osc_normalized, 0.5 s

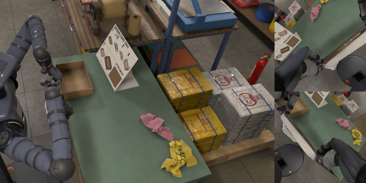R 291 -134 1156, -39 0 -92, 87 34 -36, 0, tips 19 40 125, 25 53 126, 7 50 125, -10 43 56, -22 42 51. L 292 79 1156, -38 0 -92, -92 10 38, 0, tips 14 -44 123, 25 -52 126, 5 -45 122, -10 -43 56, -22 -42 51. Base. Camera 226 -1037 2270, 33 62 -72, 93 -36 11

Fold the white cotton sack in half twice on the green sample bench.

[0.447, -0.055, -0.549, -0.033, -0.259, -0.095, 1.00, 0.000, 0.000, 0.000, 0.000, 0.000, 0.000, 0.000, 0.000, 0.000, 0.000, 0.000, 0.000, 0.000, 0.000, 0.000, 0.447, -0.028, -0.545, -0.003, -0.250, 0.003, 1.00, 0.000, 0.000, 0.000, 0.000, 0.000, 0.000, 0.000, 0.000, 0.000, 0.000, 0.000, 0.000, 0.000, 0.000, 0.000, 0.000, 0.000, 0.000]
